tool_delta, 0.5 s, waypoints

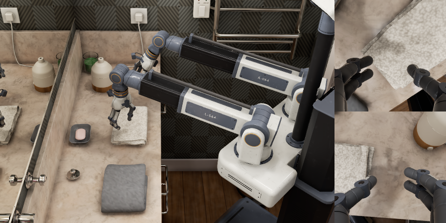R -129 1172 1675, -47 88 1, -17 -11 98, 42, tips 0 -30 145, 12 29 147, -12 29 147. L -172 1214 1420, 1 100 0, 71 0 71, 53, tips 0 35 145, 12 -35 146, -12 -35 146. Camera 1308, 1 63 78, 100 -1 0

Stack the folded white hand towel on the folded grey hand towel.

R470536443500500500499t500499500i500500500m500500500 L482524504502500434501t500500500i500500500m500500500
